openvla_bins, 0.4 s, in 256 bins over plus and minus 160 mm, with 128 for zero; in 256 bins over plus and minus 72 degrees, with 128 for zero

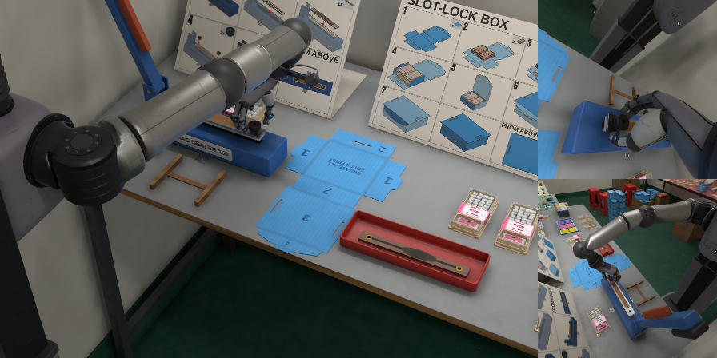R -27 -113 1840, 2 74 67, -89 32 -32, 35, tips 13 16 104, 20 63 105, 5 63 105, -8 34 55. Camera 1239, -3 -75 -67

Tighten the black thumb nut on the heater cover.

128 128 128 128 126 127 110 128 128 128 128 128 128 128 128 128 128 128 128
